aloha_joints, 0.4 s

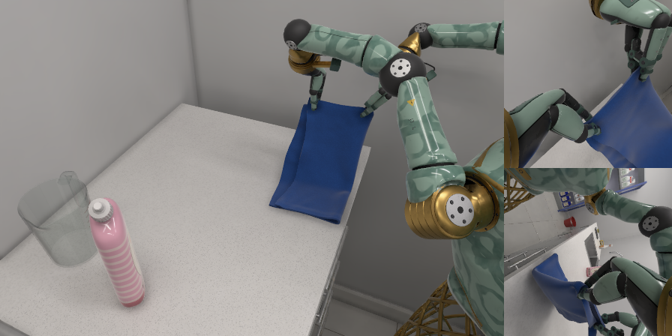R joints 131 -3 39 60 29 -69 -127, 401 97 185, 23 47 -85, -72 67 17, 0, tips 12 34 105, 13 47 106, 6 38 53. L joints 132 -12 -50 59 -108 89 104, 474 183 184, -15 1 -99, -69 71 11, 0, tips 13 -27 105, 14 -41 105, 6 -38 53. Torso joints 683. Camera -196 599 632, 72 -27 -64, -36 -93 -1
[2.304, -0.203, -0.866, 1.036, -1.887, 1.548, 1.810, 0.00, 0.013, -0.027, 0.105, 0.014, -0.041, 0.105, 0.006, -0.038, 0.053, 2.288, -0.051, 0.683, 1.042, 0.511, -1.202, -2.214, 0.00, 0.012, 0.034, 0.105, 0.013, 0.047, 0.106, 0.006, 0.038, 0.053, 0.683]

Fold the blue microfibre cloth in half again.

[2.311, -0.210, -0.865, 1.078, -1.886, 1.540, 1.778, 0.00, 0.019, -0.069, 0.079, 0.024, -0.003, 0.074, 0.006, -0.038, 0.053, 2.290, -0.047, 0.690, 1.077, 0.516, -1.171, -2.231, 0.00, 0.019, 0.075, 0.076, 0.024, 0.004, 0.075, 0.006, 0.037, 0.053, 0.683]
